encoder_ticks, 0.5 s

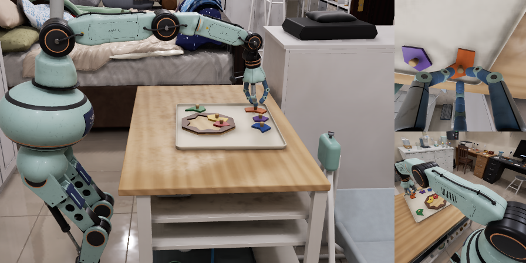R joints -11 72 29 -2 63 -60, 712 145 48, 14 3 -99, 30 95 7, 25, tips 0 -21 146, 18 10 147, -18 10 146. Torso joints 275. Base. Camera 368 -1632 661, 5 92 -39, 100 -5 1
1922,2867,2375,2029,2766,1361,25,0,-21,146,18,10,147,-18,10,146,275,0,0,2048

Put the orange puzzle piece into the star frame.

1922,2879,2375,2029,2753,1361,25,0,-21,146,18,11,147,-18,10,147,275,0,0,2048
